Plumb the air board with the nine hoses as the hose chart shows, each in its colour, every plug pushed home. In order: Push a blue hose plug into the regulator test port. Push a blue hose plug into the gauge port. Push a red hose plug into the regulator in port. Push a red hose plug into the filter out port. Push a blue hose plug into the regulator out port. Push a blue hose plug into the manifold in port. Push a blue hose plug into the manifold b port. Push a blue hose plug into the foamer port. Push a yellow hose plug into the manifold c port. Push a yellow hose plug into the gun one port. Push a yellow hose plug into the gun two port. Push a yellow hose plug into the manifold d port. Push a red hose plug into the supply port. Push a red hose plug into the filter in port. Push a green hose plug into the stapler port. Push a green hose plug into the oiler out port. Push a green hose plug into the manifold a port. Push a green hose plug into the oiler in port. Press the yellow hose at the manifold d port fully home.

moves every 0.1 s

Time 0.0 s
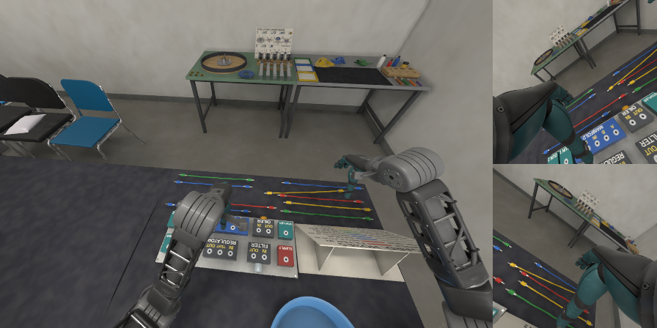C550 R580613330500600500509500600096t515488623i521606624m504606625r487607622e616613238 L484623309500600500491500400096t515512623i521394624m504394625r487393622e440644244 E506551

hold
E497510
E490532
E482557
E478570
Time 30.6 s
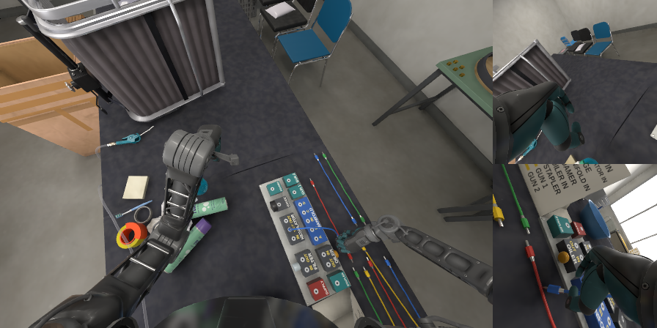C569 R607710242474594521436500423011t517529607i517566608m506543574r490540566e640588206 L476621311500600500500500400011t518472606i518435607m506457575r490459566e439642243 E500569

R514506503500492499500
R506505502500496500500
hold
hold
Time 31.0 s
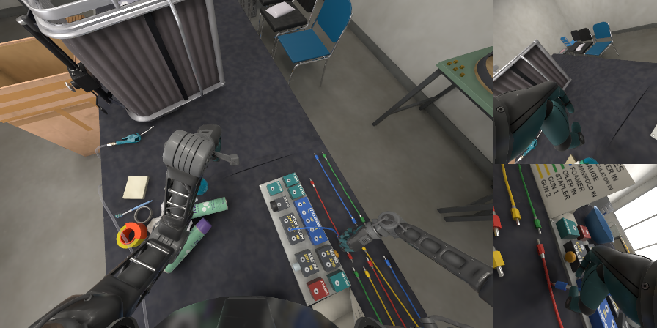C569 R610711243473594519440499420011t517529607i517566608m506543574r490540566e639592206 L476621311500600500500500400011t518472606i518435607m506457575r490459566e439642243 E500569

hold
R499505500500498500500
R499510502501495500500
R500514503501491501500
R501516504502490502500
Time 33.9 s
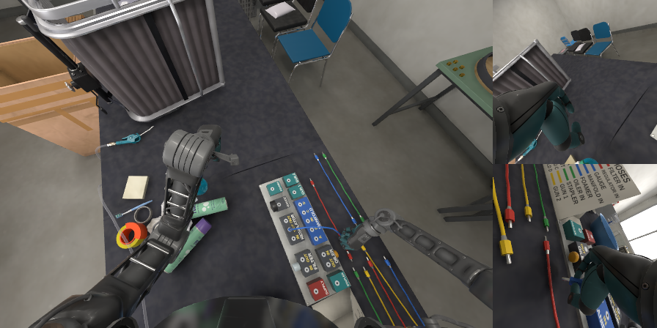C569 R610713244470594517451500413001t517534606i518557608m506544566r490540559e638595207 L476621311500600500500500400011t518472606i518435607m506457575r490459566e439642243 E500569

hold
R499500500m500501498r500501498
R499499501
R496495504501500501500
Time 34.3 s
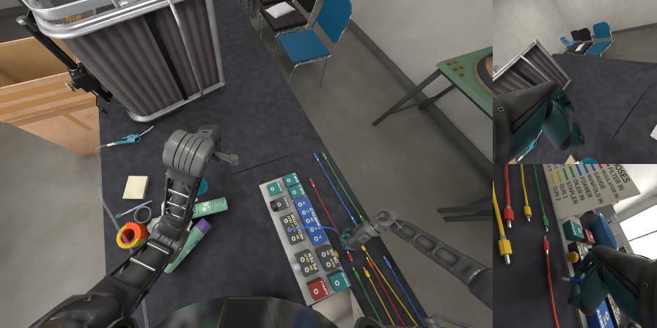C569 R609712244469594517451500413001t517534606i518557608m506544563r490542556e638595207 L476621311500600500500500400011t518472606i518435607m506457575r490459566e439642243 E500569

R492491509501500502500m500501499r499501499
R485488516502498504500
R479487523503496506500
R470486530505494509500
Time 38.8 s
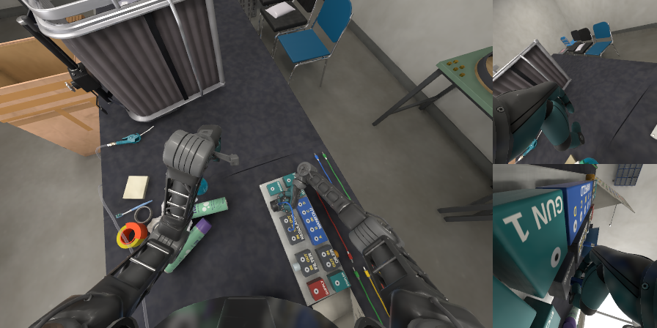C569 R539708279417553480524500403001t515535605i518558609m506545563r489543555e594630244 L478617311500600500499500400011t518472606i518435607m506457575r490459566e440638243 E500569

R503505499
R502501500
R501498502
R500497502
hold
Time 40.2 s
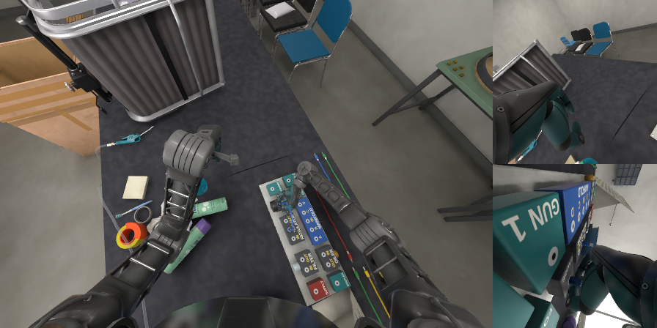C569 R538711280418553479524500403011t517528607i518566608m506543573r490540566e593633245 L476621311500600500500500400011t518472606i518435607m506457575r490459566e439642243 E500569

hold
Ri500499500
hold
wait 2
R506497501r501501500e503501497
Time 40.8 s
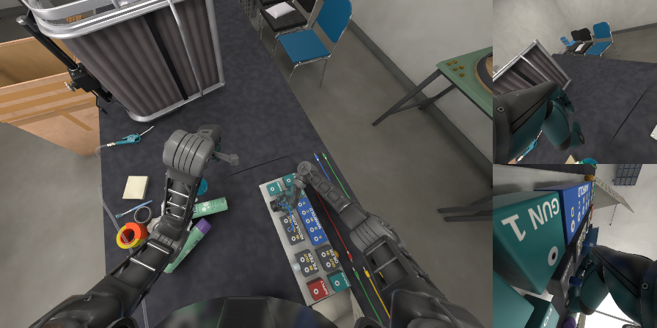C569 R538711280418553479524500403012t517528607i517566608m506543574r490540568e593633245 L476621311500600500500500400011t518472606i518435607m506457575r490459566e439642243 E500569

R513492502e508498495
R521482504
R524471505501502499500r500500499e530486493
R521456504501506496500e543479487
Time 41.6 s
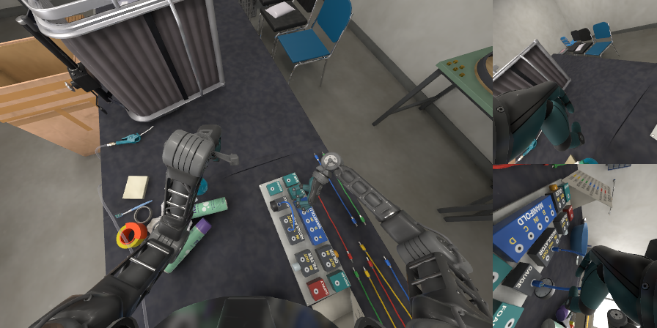C569 R550680282423564493509501400011t517528607i517566608m506543574r490540567e619620235 L476621311500600500500500400011t518472606i518435607m506457575r490459566e439642243 E500569

R504434499500513491500
R506437502500514494500
R509441504499515498500
R511450506499514501500
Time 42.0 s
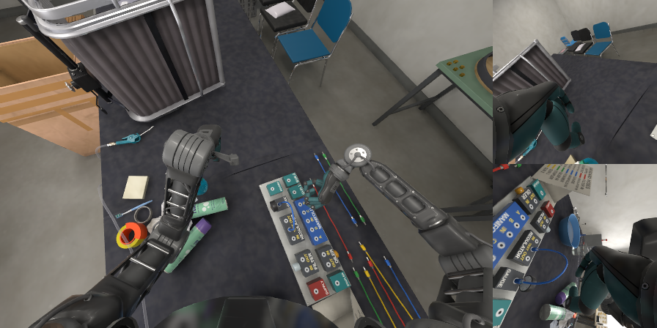C569 R553654282430571508490501400011t517528607i517566608m506543574r490540567e630606229 L476621311500600500500500400011t518472606i518435607m506457575r490459566e439642243 E500569

R511460508500512502500
R510473508500508502500
R509484507500505500500
hold
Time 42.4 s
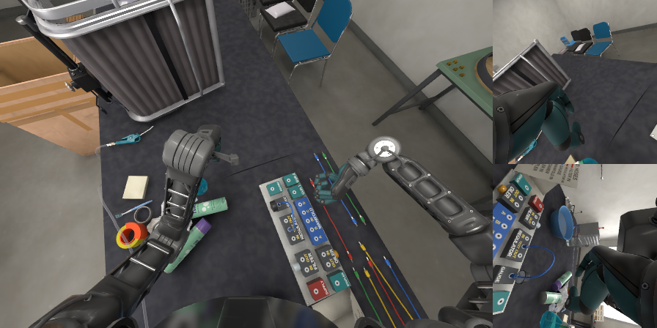C569 R557643285431570516478500402011t517528607i517566608m506543574r490540567e635598226 L476621311500600500500500400011t518472606i518435607m506457575r490459566e439642243 E500569

R502498502
hold
hold
R499500500
R496500501499502502500
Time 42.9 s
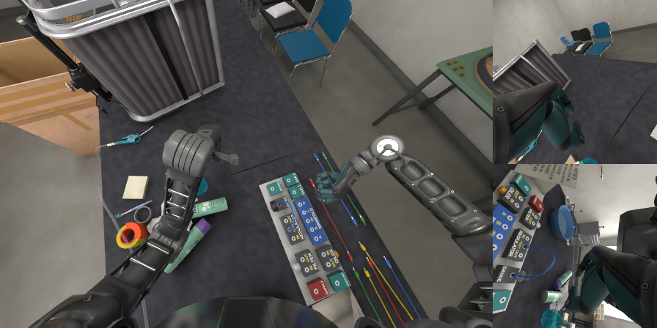C569 R558642286431571517477501403011t517528607i517566608m506543574r490540567e635598226 L476621311500600500500500400011t518472606i518435607m506457575r490459566e439642243 E500569

R491499504498505504500
R485499507497509506500
R479498510495513509500
R474496514493518512500e494516495
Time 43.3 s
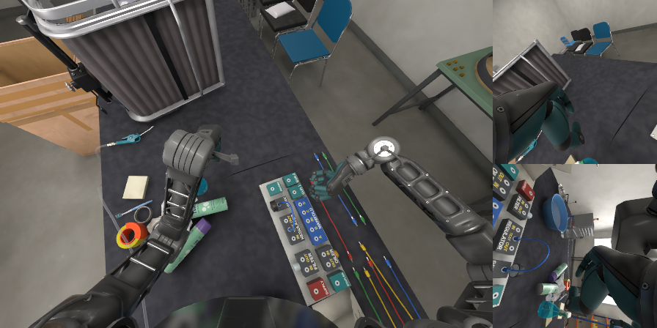C569 R552641289428566522466494406011t517528607i517566608m506543574r490540567e634600226 L476621311500600500500500400011t518472606i518435607m506457575r490459566e439642243 E500569

R472494518490522514500e492519494
R472492522487525516500e491521492
R474491527484528518500e490521490
R479491531481532520500e489523487
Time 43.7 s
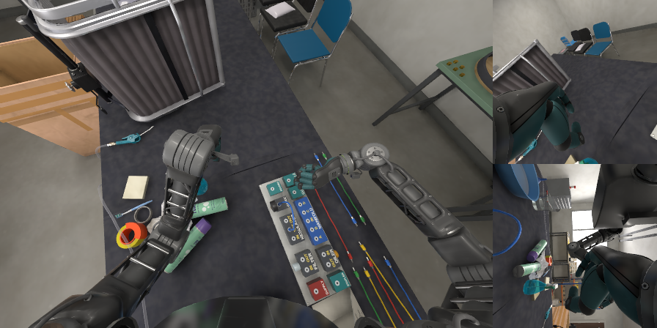C569 R541638296425556534444473422011t517528607i517566608m506543574r490540567e630609223 L476621311500600500500500400011t518472606i518435607m506457575r490459566e439642243 E500569

R485493535477534522500e487524484
R494497537473536524500e486525481
R504502539470537525500e484525479
R515510539467537526500e483525476
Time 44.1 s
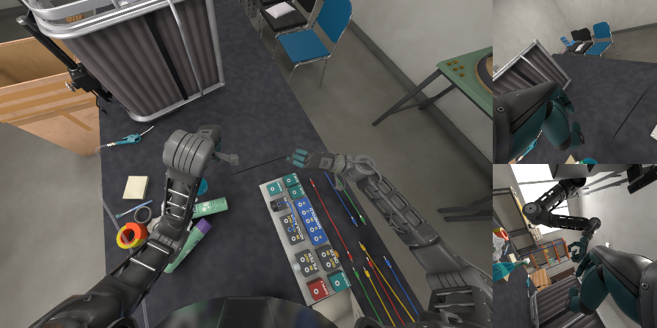C569 R537636313431549553433429478011t517528607i517566608m506543574r490540567e625618216 L476621311500600500500500400011t518472606i518435607m506457575r490459566e439642243 E500569

R525518536465538527500e481524473
R534529531463538528500e480522471
R540539523462537528500e479520469
R544549514463536527500
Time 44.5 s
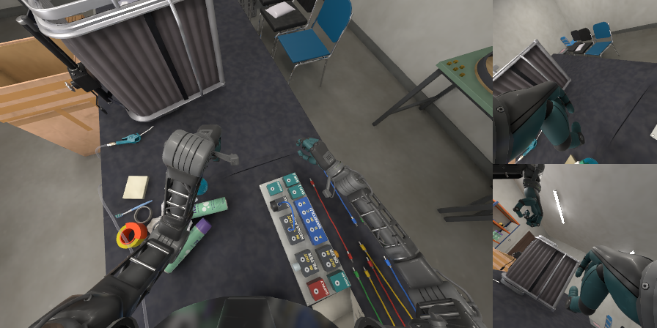C569 R550646327441554560471416547011t517528607i517566608m506543574r490540567e618627206 L476621311500600500500500400011t518472606i518435607m506457575r490459566e439642243 E500569

R545555504464534526500
R545559493465533525500
R542560484467531523500
R537558477470528520500
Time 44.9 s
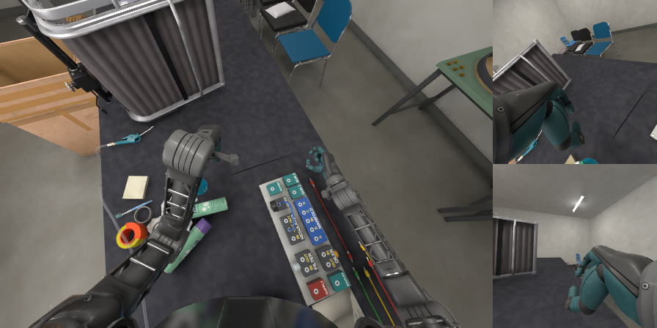C569 R568670325447563556527450582011t517528607i517566608m506543574r490540567e610632194 L476621311500600500500500400011t518472606i518435607m506457575r490459566e439642243 E500569

R531553473473525518500
R525546472477522515500
R519539473481519512500
R514531476485515509500e491501487
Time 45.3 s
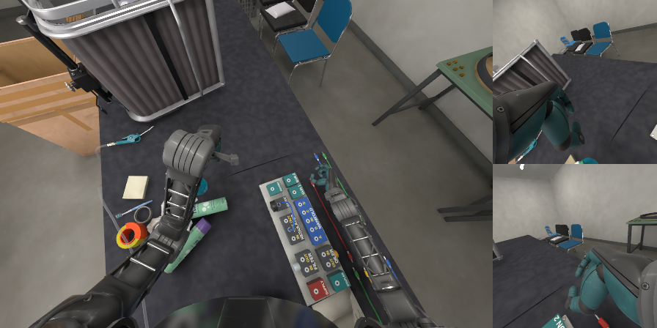C569 R579689314448569551560487579011t517528607i517566608m506543574r490540567e603633185 L476621311500600500500500400011t518472606i518435607m506457575r490459566e439642243 E500569

R510521482489510507500e497499492
R507512490494506504500e499499496
Re498501498
hold
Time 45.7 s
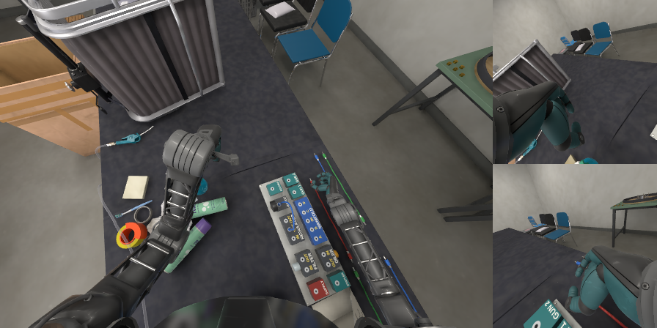C569 R582695309449571549569500573011t517528607i517566608m506543574r490540567e602633182 L476621311500600500500500400011t518472606i518435607m506457575r490459566e439642243 E500569

hold
hold
R501498493499502500500
R502495485499504500500
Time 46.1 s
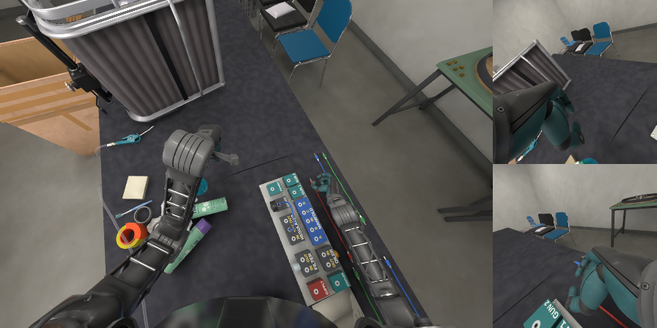C568 R585692308449571549570500572011t517528607i517566608m506543574r490540567e605631183 L479618312500600500501500400011t518472606i518435607m506457575r490459566e442639243 E500569

R506492473500508500500
R510489465501512500500
R513488456504518503500
R515489453509521506500
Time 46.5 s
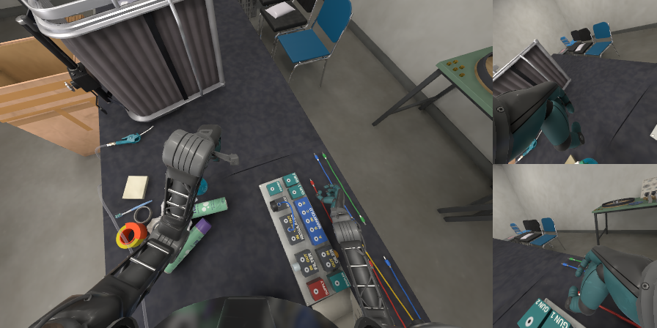C568 R590687294458568560582500557011t517528607i517566608m506543574r490540567e591629167 L479618312500600500501500400011t518472606i518435607m506457575r490459566e442639243 E500569

R515495459516521509500
R513503473521518511500
R511516491517514508500
R509527506506511502500
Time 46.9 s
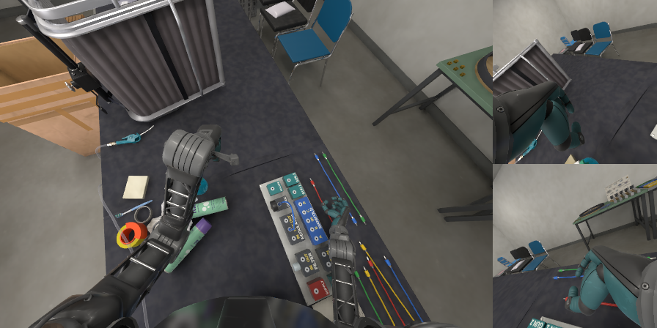C568 R593692284468548582593500536011t517528607i517566608m506543574r490540567e560631158 L477620311500600500500500400011t518472606i518435607m506457575r490459566e440641242 E500569

R505531518490506496500e481519529
R500530524477502492500e508517527
R501529528471501490500e532517528
R501529529471501490500e545518534
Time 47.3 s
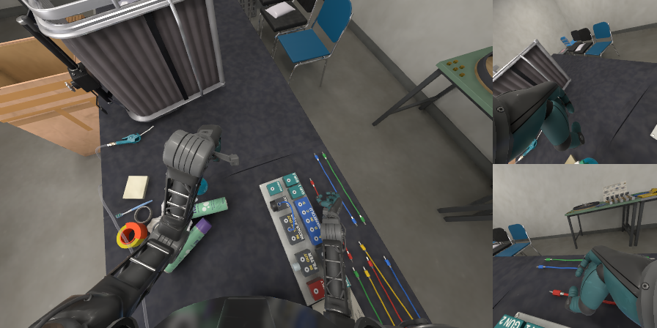C569 R594706293478573565595500532011t517528607i517566608m506543574r490540567e560639169 L476621311500600500500500400011t518472606i518435607m506457575r490459566e439642243 E500569

R499528529476500492500e545516539
R498526526483500494500e538512539
R498521519490500496500e528507531
R499515513495500498500e521503521
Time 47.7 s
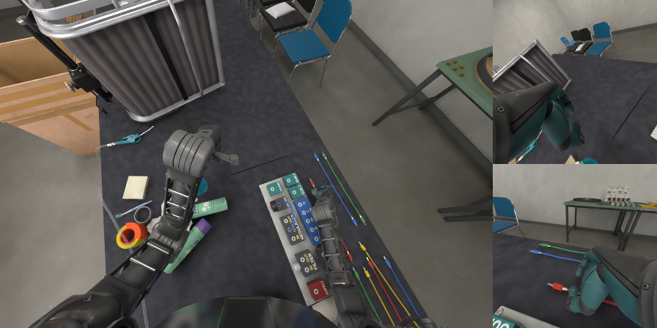C569 R593717302484586548595499532011t517528607i517566608m506543574r490540567e575645184 L476621311500600500500500400011t518472606i518435607m506457575r490459566e439642243 E500569

R499508506e512501511
R500502502499500500500
hold
hold
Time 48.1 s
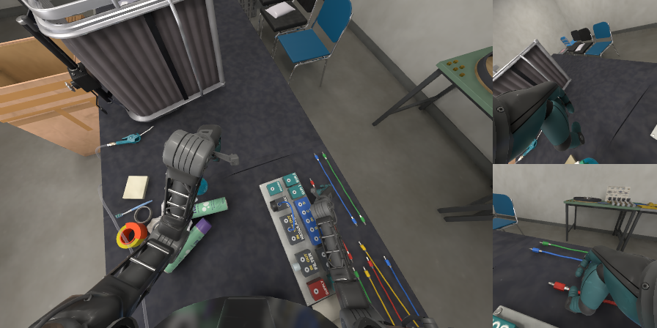C569 R593718303484587547595500532011t517528607i517566608m506543574r490540567e578645187 L476621311500600500500500400011t518472606i518435607m506457575r490459566e439642243 E500569

hold
Re514497502
Re529494505
R501500501e536491507
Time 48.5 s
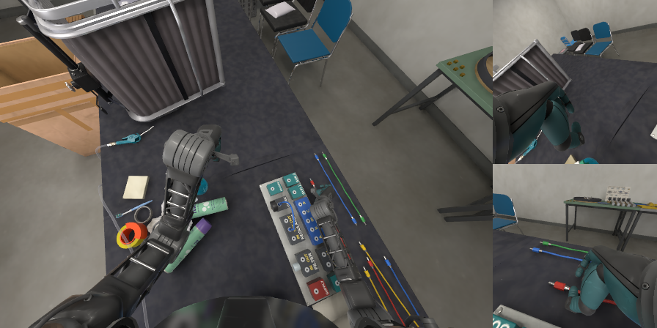C569 R595714302485587547595499531011t517528607i517566608m506543574r490540567e584640187 L478617311500600500499500400011t518472606i518435607m506457575r490459566e440638243 E500569

Re536490510
R499500500e535488512
Re534487513
Re532487515
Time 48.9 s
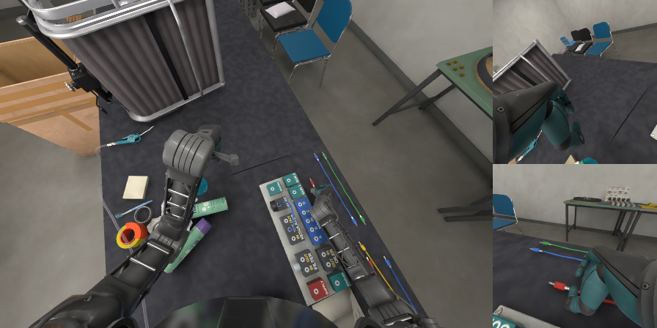C569 R593718303485587547595499532011t517528607i517566608m506543574r490540567e598639192 L476621311500600500500500400011t518472606i518435607m506457575r490459566e439642243 E500569

Re526489514
hold
hold
hold
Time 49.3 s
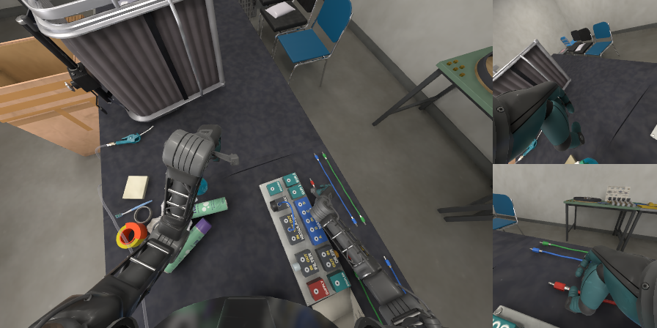C568 R596715305484587547595500533011t517528607i517566608m506543574r490540567e608634197 L479618312500600500501500400011t518472606i518435607m506457575r490459566e442639244 E500569

hold
hold
R500496498
R500493497
R501494500
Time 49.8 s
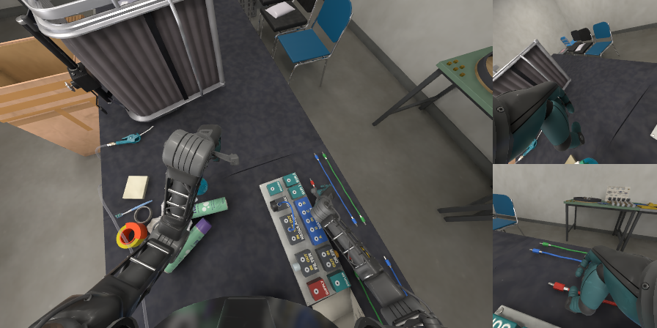C568 R596713304484587547595500533011t517528607i517566608m506543574r490540567e608633197 L479618312500600500501500400011t518472606i518435607m506457575r490459566e442639244 E500569

R500498505501500501500
R500502506
R500506504
hold
